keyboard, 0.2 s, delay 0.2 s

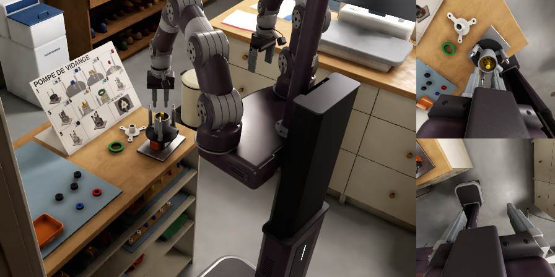R 247 850 1540, 0 100 0, 67 0 74, 94. L -116 958 1409, -1 100 0, 100 1 8, 29. Base. Camera 1159, 4 62 78, 100 -6 0

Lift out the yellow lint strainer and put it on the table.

R> a1 L> w1
